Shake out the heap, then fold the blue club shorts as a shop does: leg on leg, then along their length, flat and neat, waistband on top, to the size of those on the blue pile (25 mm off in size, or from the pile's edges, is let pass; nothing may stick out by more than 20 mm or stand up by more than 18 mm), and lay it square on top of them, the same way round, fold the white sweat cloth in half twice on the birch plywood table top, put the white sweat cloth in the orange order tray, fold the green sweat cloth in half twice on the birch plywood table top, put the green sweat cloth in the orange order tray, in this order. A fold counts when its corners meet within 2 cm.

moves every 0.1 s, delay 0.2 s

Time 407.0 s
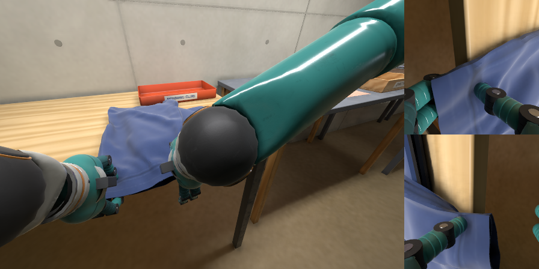C532 R489563316469572562532570436067t500487646i512571647m488571647e570491308 L457563304483572567482431570014t500511646i512480647m488480647e406481250 E480532

Ri500476503m500476503
Ri500476501m500476501
Ri500478499m500478499
Ri500483498m500483498
Ri500488497m500488497
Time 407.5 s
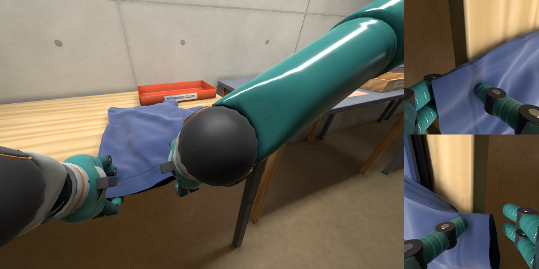C532 R489563316469572562532570436031t500487646i512535652m488535652e570491308 L457563304483572567482431570014t500511646i512480647m488480647e406481250 E480532

Ri500491497m500491497
Ri500493497m500493497
hold
hold
hold
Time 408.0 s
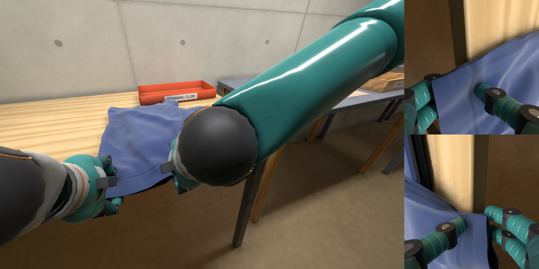C532 R489563316469572562532570436016t500487646i512520647m488520647e570491308 L457563304483572567482431570014t500511646i512480647m488480647e406481250 E480532

R500500499 L500501500
R501500497 L500501499
R501500497e498498501 L500500499
R501500497e498496501 L500500498
Re499498501
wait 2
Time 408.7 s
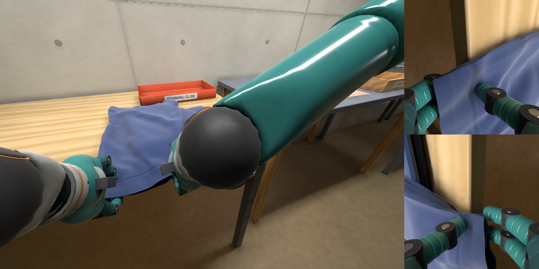C532 R489562315469572562532570436016t500487646i512520647m488520647e569490308 L457562304483572567482431570014t500512646i512480647m488480647e405481250 E480532

hold
hold
Rt500506499i500494499m500494499 Lt500494499i500505500m500505500
hold
Rt500506500i500494500m500494500 Lt500494500i500505500m500505500
Rt500501499i500495500m500495500 Lt500499500i500506500m500506500
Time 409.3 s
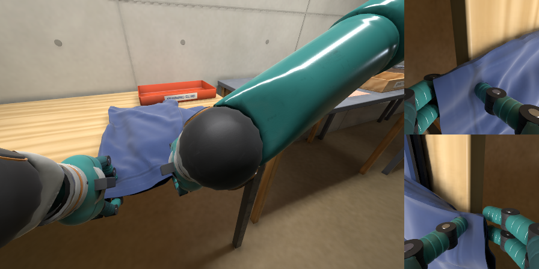C532 R489562315469572562532570436012t500489646i512518647m488518647e569490308 L457562304483572567482431570011t500510646i512482647m488482647e405481250 E480532

Rt500501499i500495500m500495500 Lt500499499i500506500m500506500
Ri500493500m500494500 Li500506499m500506499
Rm500494500 Li500507499m500507499
Ri500493499m500494499 Li500506499m500507499
Ri500492499m500493499 Li500506500
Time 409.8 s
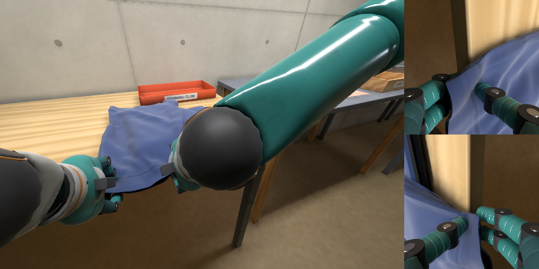C532 R489562315469572562532569436006t500488647i512511648m488511647e569490308 L457562304483572567482431570006t500512647i512489647m488488647e405481250 E480532

Ri500493499m500493499 Li500506500m500506500
Rt500503499i500493499 Li500506499m500507499
Ri500493499m500493499 Li500507499m500507499
Rt500512495i500492496m500492496 Lt500495498i500504498m500504498
Rt500524488i500484491m500483491 Lt500482492i500513494m500513494
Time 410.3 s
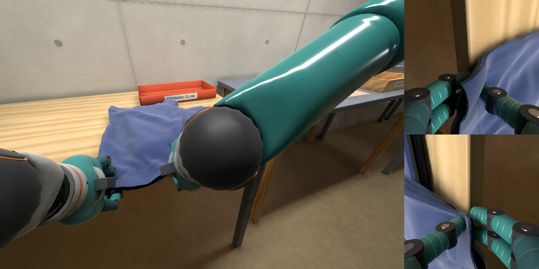C532 R489562315469572562532569436003t500486647i512505648m488506648e569490308 L457562304483572567482431570003t500514647i512494648m488493648e405481250 E480532

Rt500534480i500476486m500476486 Lt500480491i500513493m500514493
Rt500535479i500476486m500475486 Lt500482492i500512494m500512494
Lt500487494i500508496m500508496
Lt500490497i500506498m500506498
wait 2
Lt500490496
Lt500489496i500507497m500507497
Lt500488495m500508496
Li500508496m500509496
Lt500487494i500509496
R501501500 L500500500t500490496i500506497m500507497
R501500499 L501499499
R500499499 L501498499i500507497
R500499500 L501497498t500489496
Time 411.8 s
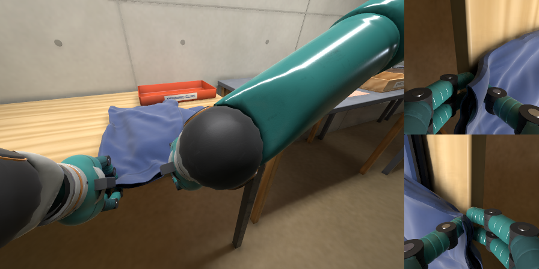C532 R490562315469572562532570436000t500487646i512503646m488505647e570490308 L457562303483572567482430570002t500513647i512495647m488494647e405481250 E480532

R500499500 Lt500488495i500508497m500508497
Lt500487494i500509496m500509496
Lt500486494
Li500510496m500510496
Lt500485493
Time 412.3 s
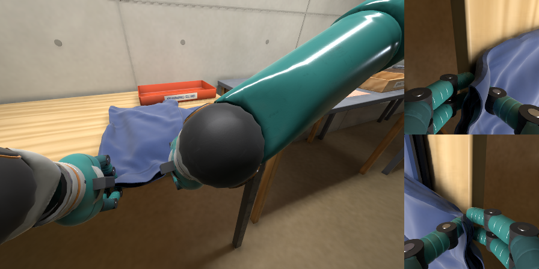C532 R490561315469572562532569436000t500488646i512503646m488505647e570489308 L458561303483572567482431570000t500512647i512495647m488495647e405480250 E480532

R500496501 L500497501t500484493i500511495m500511495
R499490502 L499491502i500512495
R498483505 L498484505t500483492i500512494m500512494
R498477507 L498478507t500482491i500513494
R497473509e501479504 L497474508
R496471510e500476504 L496472509
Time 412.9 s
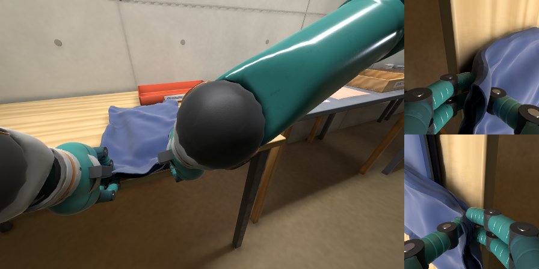C532 R489554317469572562532569436000t500488646i512503646m488505647e571485309 L457555305483572567482431570000t500512647i512495647m488495647e404475250 E480532

R495470511e501477503 L496472510
R495472512499500500500e502479503 L496472512
R496472513499500500500e503478502 L496472514499499499500
R496472514499499500500 L496473515
R495470516499499500500 L496472516499499499500
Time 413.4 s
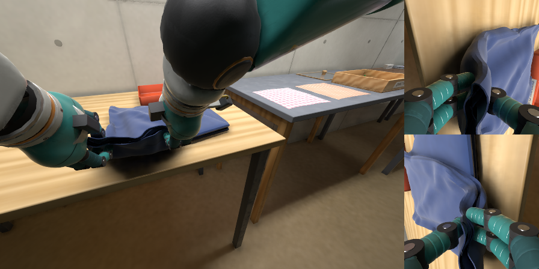C532 R486537324469573561533569435000t500488646i512503646m488505647e571473311 L454538312483573567481431570000t500512646i512495647m488495647e402463249 E480532

R495473516499499499500 L496475515
R495473517499499499500 L495474516499499500500
R496473517 L495474517499499500500
R496473518499499500500e502480499 L496473518499499500500
R496474518e501480499 L496474517499498500500
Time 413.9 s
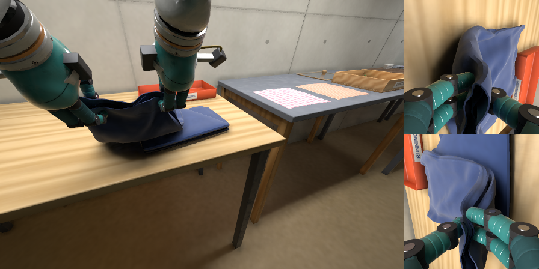C532 R484524332469574560534567434000t500488646i512503646m488505647e573463311 L452525319482574565480433571000t500512646i512495647m488495647e402453248 E480532

R496474519499499499500 L495474517499498499500
R495473519499499499500 L495474518499499499500
R495472519499499500500 L496474519499499500500
R495473519499499500500 L497475518499499500500
R496474519499499500500 L496475518499499500500
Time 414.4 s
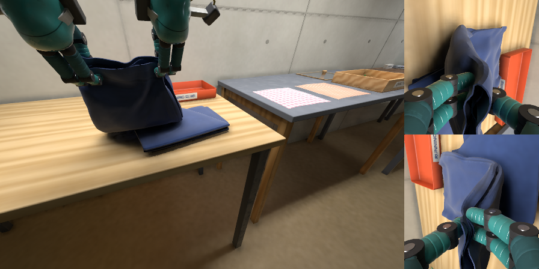C532 R478509339469575558536566433000t500488646i512503646m488505647e571453307 L447511327482575563478434572000t500512646i512495647m488495647e401445246 E480532

R495473519 L495475518499499500500
R495473519500499500500 L495474518500499500500
R494473518501499500500 L495475517502499500500e508488501
R495474519503499501500 L496475517503499501500e508489501
R496474519503499502500 L496475518503499501500
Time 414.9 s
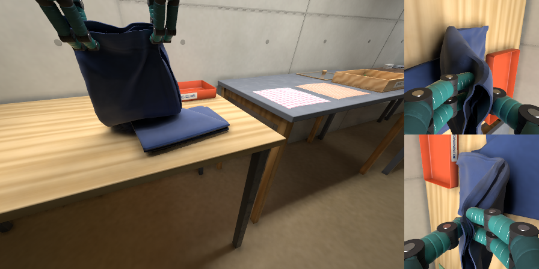C532 R476495350468576556537565433000t500488646i512503646m488505647e569448306 L444497337481576562476435572000t500512646i512495647m488495647e405439247 E480532

R496475519502499502500 L496476519503500501500
R495475520503500501500 L496475519503500501500
R494475520503500501500 L496475518503499501500
R495474520503499502500 L496474517503499501500
R496473520503499502500 L496474518503499501500
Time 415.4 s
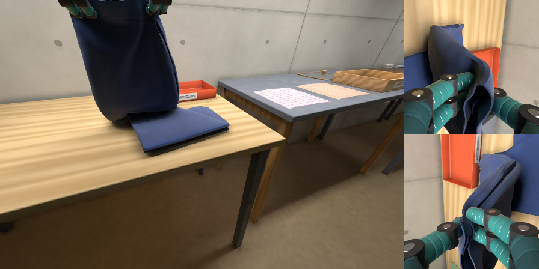C532 R473481360465573559536569437000t500488646i512503646m488505647e565444305 L442484347479572566477431568000t500512646i512495647m488495647e409436249 E480532

R496474519503499502500e490490497 L497474518503499501500
R496474519e490490497 L497475517503499501500
R497473519503500501500 L498474517503500501500
R497475518503499502500 L498476516503499501500
R499470517504499502500 L500471515504499501500
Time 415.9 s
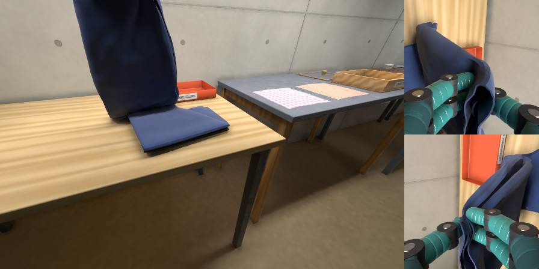C532 R471467371463569562535572440000t500488646i512503646m488505647e559440304 L440470356477569569477427565000t500512646i512495647m488495647e416434252 E480532

R500470516504499502500 L500471514504499502500e518491504
R499470515504499502500 L500471513504499502500
R501468515504499503500 L501468513504499502500
R502469515503499503500 L502470513504499501500
R504470517504499502500 L504471514505499501500
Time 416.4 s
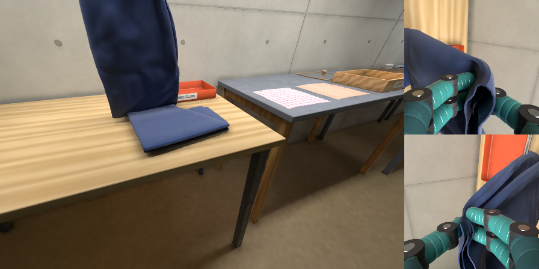C532 R470450380458563565533577446000t500488646i512503646m488505647e553436302 L440454364474563573478423559000t500512646i512495647m488495647e426430254 E480532

R504471516504499502500 L506473514505499502500
R506479516504499502500 L508479514504499502500
R507485515503500502500 L509484514503499501500
R509491513 L509491513
R508494510501500501500 L509495511
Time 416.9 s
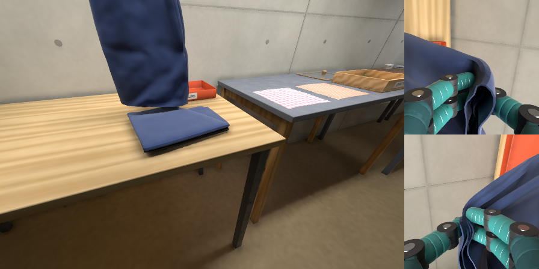C532 R475437392455558568532581451000t500488646i512503646m488505647e550433303 L446440375470558576478418554000t500512646i512495647m488495646e444429261 E480532

R507497506 L506498506
L503499502
hold
R499500500
R500500501
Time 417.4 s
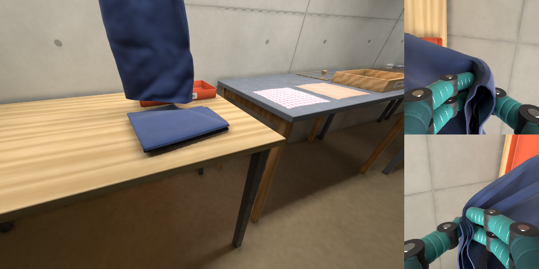C532 R475436392455557568531582452000t500488646i512503646m488505647e546433299 L446440375471558576479418553000t500512646i512495647m488495646e453432261 E480532

L500500500
hold
hold
hold
hold
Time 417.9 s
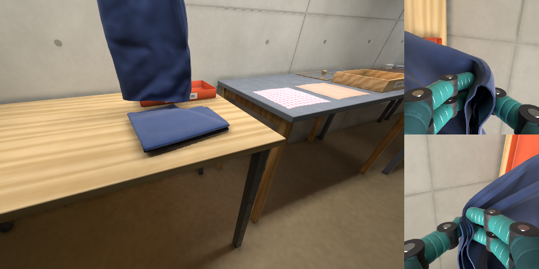C532 R475436392455557568531582452000t500488646i512503646m488505647e545433299 L446440375471557576479418553000t500512646i512495647m488495646e452432261 E480532

hold
hold
hold
hold
hold
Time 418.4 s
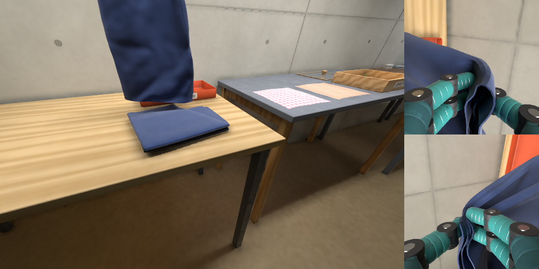C532 R475436392455557568531582452000t500488646i512503646m488505647e545433299 L446440375471557576478418553000t500512646i512495647m488495646e452432261 E480532

hold
hold
hold
hold
hold
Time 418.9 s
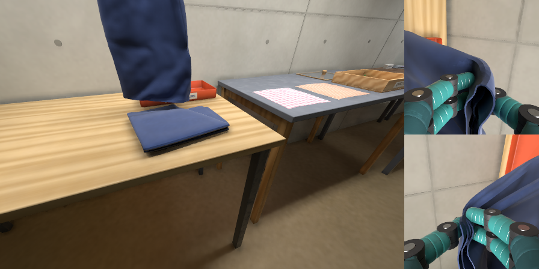C532 R475436392455557568531582452000t500488646i512503646m488505647e545433299 L446440375471557576478418553000t500512646i512495647m488495646e452432261 E480532

hold
hold
hold
hold
hold
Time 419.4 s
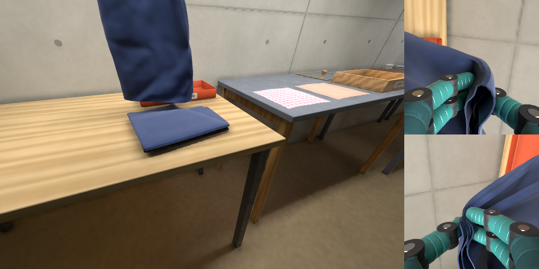C532 R475436392455557568531582452000t500488646i512503646m488505647e545433299 L446440375471557576478418553000t500512646i512495647m488495646e452432261 E480532

hold
hold
hold
hold
hold
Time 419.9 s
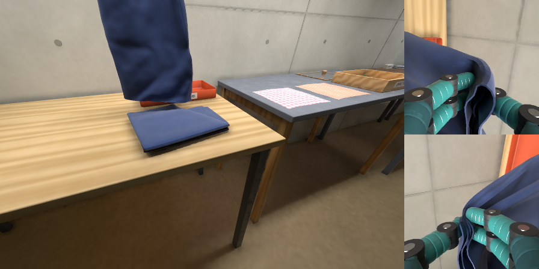C532 R475436392455557568531582452000t500488646i512503646m488505647e545433299 L446440375471557576478418553000t500512646i512495647m488495646e452432261 E480532

hold
hold
hold
hold
hold
hold
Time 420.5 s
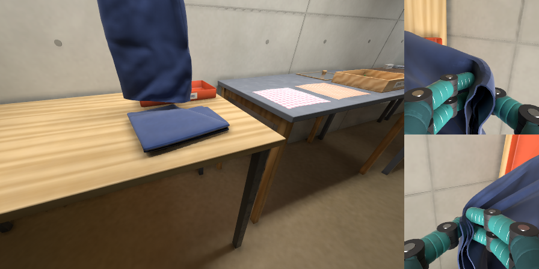C532 R475436392455557568531582452000t500488646i512503646m488505647e545433299 L446440375471557576478418553000t500512646i512495647m488495646e452432261 E480532

hold
hold
hold
hold
hold
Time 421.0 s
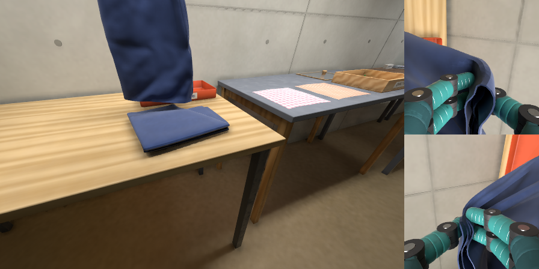C532 R475436392455557568531582452000t500488646i512503646m488505647e545433299 L446440375471557576478418553000t500512646i512495647m488495646e452432261 E480532

hold
hold
hold
hold
hold
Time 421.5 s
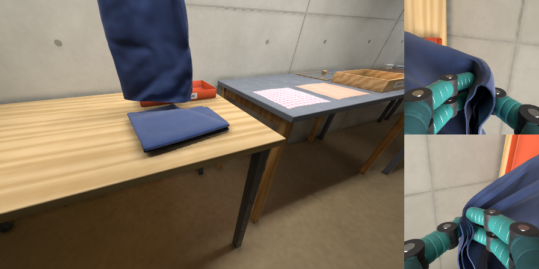C532 R475436392455557568531582452000t500488646i512503646m488505647e545433299 L446440375471557576478418553000t500512646i512495647m488495646e452432261 E480532

hold
hold
hold
hold
hold
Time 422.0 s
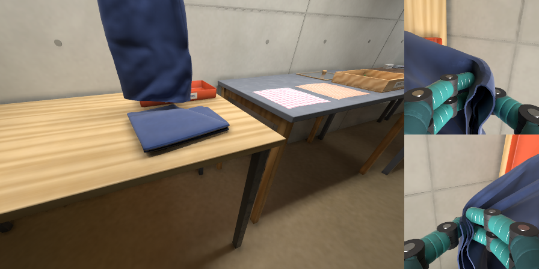C532 R475436392455557568531582452000t500488646i512503646m488505647e545433299 L446440375471557576478418553000t500512646i512495647m488495646e452432261 E480532

hold
hold
hold
hold
hold
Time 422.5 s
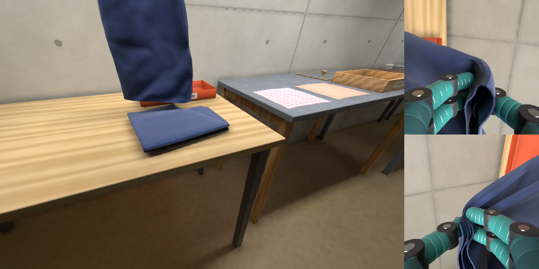C532 R475436392455557568531582452000t500488646i512503646m488505647e545433299 L446440375471557576478418553000t500512646i512495647m488495646e452432261 E480532

hold
hold
hold
hold
hold
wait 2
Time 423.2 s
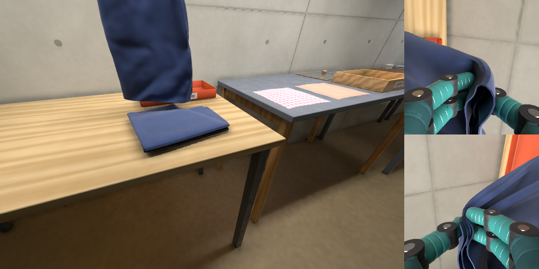C532 R475436392455557568531582452000t500488646i512503646m488505647e545433299 L446440375471557576478418553000t500512646i512495647m488495646e452432261 E480532

hold
hold
hold
hold
hold
hold
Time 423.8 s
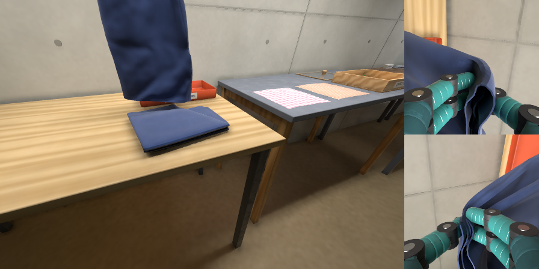C532 R475436392455557568531582452000t500488646i512503646m488505647e545433299 L446440375471557576478418553000t500512646i512495647m488495646e452432261 E480532

hold
hold
hold
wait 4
R502504500500500499500 L503504501499500500500
R505508501499500499500 L505508501
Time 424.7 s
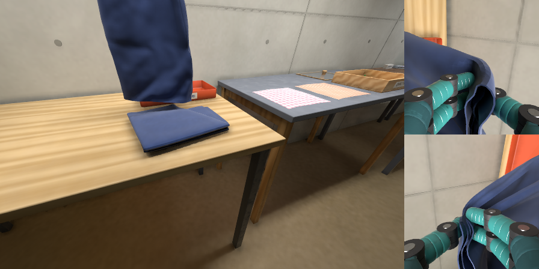C532 R475436392455557568531582452000t500488646i512503646m488505647e545433299 L446440375471557576478418553000t500512646i512495647m488495646e452432261 E480532

R508514502498500499500 L508514502498499500500e516508503
R507516500498499498500 L507516501497499500500
R507520497497499497500 L510518498496500499500t500480490i500514493m500513494e498505502
R508520493496500497500 L508520494495500498500t500482492i500513494m500512495e478499500
R507521489495500497500 L507520490495500498500
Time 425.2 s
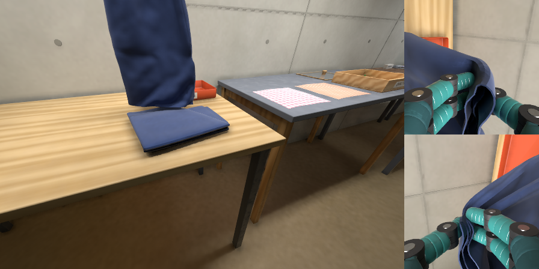C532 R479445392457562565535578448000t500488646i512503646m488505647e550436302 L450448375471562573477422558000t500512646i512495647m488495646e457435262 E480532

R508521486495500497500 L507521487495500498500t500480491i500514493m500513494
R509518485496500497500 L508517485495500498500
R509515484496500498500 L509515484495500498500t500477488i500516492m500515492
R510513483496500498500 L509513483496500498500t500475486i500519490m500518491
R510511481496500498500 L509512482497500499500t500472484i500521489m500520489
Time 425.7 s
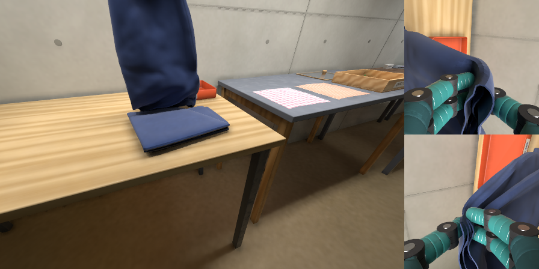C532 R483454385460568561538573443000t500488646i512503646m488505647e561438303 L454458368473569567475427564000t500511647i512495647m488495647e443434261 E480532

R511509480497499498500 L509510480497500499500t500470482i500523487m500522488
R512509479497499498500 L511510479496500499500m500521488
R512510479497500498500 L512510479496500498500m500522488e490493494
R511510479497500498500 L512510479496500498500m500521488
R510510479497500498500 L511509480497500499500t500475486i500519490m500517491
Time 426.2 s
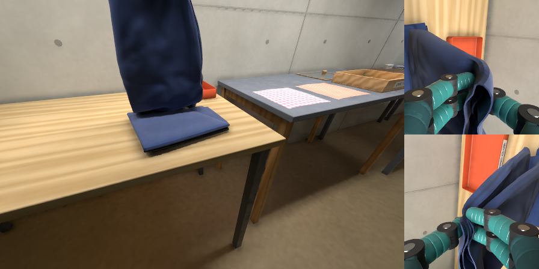C532 R490461373463574557541568439000t500489646i512503646m488505647e572439303 L460464356475574563473432569000t500511646i512495647m488496646e435431258 E480532

R510511480497500498500 L511511481497500499500t500476487i500518491
R510511481497500498500 L510511481496500498500t500482492i500513494m500512495
R511511481497500498500 L510511481496500498500t500483492
R510511480496500499500 L510511481497500499500
R510511481496500499500 L510512481497500499500
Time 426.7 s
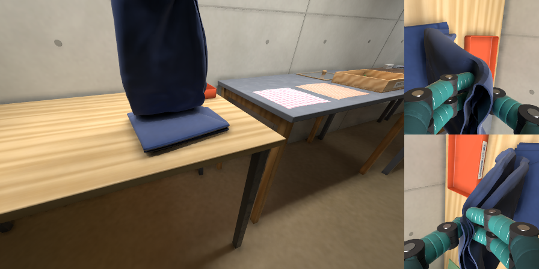C532 R495467363466577553543563436000t500489646i512503646m488505647e581439302 L465470347477578559471437572000t500511647i512495647m488495647e430430256 E480532

R511511481497499498500 L510512481496500499500
R510511480497499498500 L510513482496500499500
R510511481497500498500 L510512482497500499500
R509511482497500498500 L509511481497500498500e497497498
R509511483497500498500 L509510483497500499500
